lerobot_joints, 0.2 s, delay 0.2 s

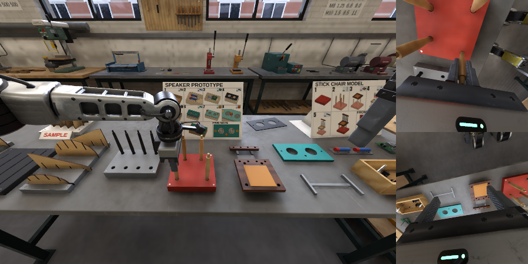R joints 5 123 24 117 133 -98 36, 291 -313 1160, 0 0 -100, 0 100 0, 110. L joints 102 27 -104 102 -81 80 -18, 424 76 944, 0 0 -100, -100 0 0, 15. Torso joints 394. Base. Head 0 35. Camera 128 0 1285, 82 0 -57, 0 -100 0
{"right_j1.pos": 5.1, "right_j2.pos": 122.8, "right_j3.pos": 24.3, "right_j4.pos": 117.2, "right_j5.pos": 132.9, "right_j6.pos": -97.6, "right_j7.pos": 36.0, "right_grip.pos": 100, "left_j1.pos": 102.2, "left_j2.pos": 27.1, "left_j3.pos": -104.1, "left_j4.pos": 101.5, "left_j5.pos": -80.9, "left_j6.pos": 79.7, "left_j7.pos": -17.9, "left_grip.pos": 14, "t1.pos": 394.4, "forward.pos": 0.0, "left.pos": 0.0, "turn_left.pos": 0.0, "pan.pos": 0.0, "tilt.pos": 35.0}

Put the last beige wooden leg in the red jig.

{"right_j1.pos": 5.1, "right_j2.pos": 122.8, "right_j3.pos": 24.3, "right_j4.pos": 117.2, "right_j5.pos": 132.9, "right_j6.pos": -97.6, "right_j7.pos": 36.0, "right_grip.pos": 100, "left_j1.pos": 102.2, "left_j2.pos": 27.1, "left_j3.pos": -104.1, "left_j4.pos": 101.6, "left_j5.pos": -80.9, "left_j6.pos": 79.6, "left_j7.pos": -17.8, "left_grip.pos": 37, "t1.pos": 394.6, "forward.pos": 0.0, "left.pos": 0.0, "turn_left.pos": 0.0, "pan.pos": 0.0, "tilt.pos": 34.9}
